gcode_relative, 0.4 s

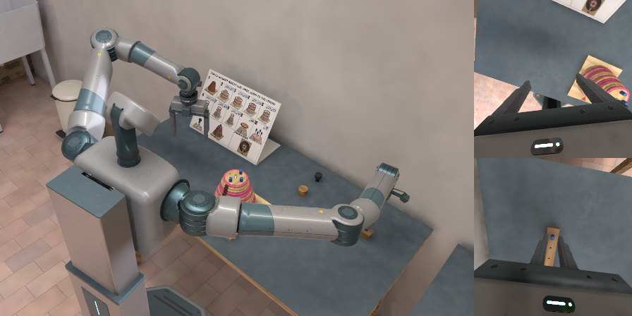R 632 -631 72, 0 0 -100, -99 14 0, 25. L 484 113 248, 0 0 -100, 36 -93 0, 120. Base. Camera -625 -791 1410, 64 39 -67, 55 -83 4

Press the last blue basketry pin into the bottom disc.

T1 G91 G1 X2.2 Y2.2 Z-20.0
